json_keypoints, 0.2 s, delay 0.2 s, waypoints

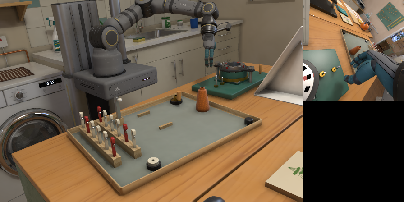R 429 252 986, 0 1 -100, 50 -87 -1, 35, tips 13 15 104, 18 63 105, 3 64 105. Base. Camera 1102 -629 1264, -72 59 -36, 66 75 -9
{"arm": {"points": [429.1, 251.2, 1105.8, 414.8, 276.1, 986.0, 442.3, 228.0, 985.5], "thumb": [12.7, 15.4, 104.5], "index": [18.0, 63.2, 105.0], "middle": [3.4, 63.6, 105.5]}, "base": [0.0, 0.0, 0.000]}

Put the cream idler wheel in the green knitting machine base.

{"arm": {"points": [477.3, 138.0, 1108.0, 462.5, 162.7, 988.2, 490.8, 114.1, 987.8], "thumb": [12.7, 14.7, 104.5], "index": [18.0, 63.4, 105.0], "middle": [3.2, 63.2, 105.4]}, "base": [0.0, -0.6, 0.000]}
